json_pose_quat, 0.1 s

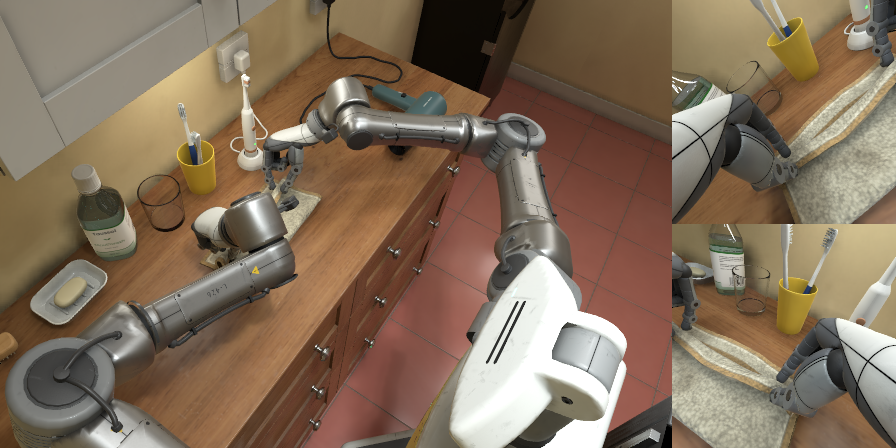R 613 -303 38, -11 39 -91, 96 27 1, 2, tips 16 37 134, 17 63 136, 7 48 74, -11 44 66. L 592 -114 37, -1 -1 -100, -100 8 1, 1, tips 17 -39 134, 17 -65 135, 7 -48 75, -11 -44 66. Camera 155 263 877, 29 -53 -80, -83 -55 6
{"right": {"position": [0.613, -0.303, 0.038], "rotation": [0.165, -0.590, -0.779, -0.128], "gripper": 0.002, "thumb": [0.016, 0.037, 0.134], "index": [0.017, 0.063, 0.136], "middle": [0.007, 0.048, 0.074], "ring": [-0.011, 0.044, 0.066]}, "left": {"position": [0.592, -0.114, 0.037], "rotation": [0.004, 0.680, -0.733, 0.000], "gripper": 0.001, "thumb": [0.017, -0.039, 0.134], "index": [0.017, -0.065, 0.135], "middle": [0.007, -0.048, 0.075], "ring": [-0.011, -0.044, 0.066]}}

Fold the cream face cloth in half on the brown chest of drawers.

{"right": {"position": [0.614, -0.304, 0.038], "gripper": 0.016, "thumb": [0.015, 0.029, 0.134], "index": [0.016, 0.073, 0.135], "middle": [0.007, 0.047, 0.077], "ring": [-0.011, 0.043, 0.071]}, "left": {"rotation": [0.005, 0.680, -0.733, 0.000], "gripper": 0.016, "thumb": [0.015, -0.028, 0.134], "index": [0.016, -0.073, 0.135], "middle": [0.007, -0.047, 0.079], "ring": [-0.011, -0.043, 0.071]}}
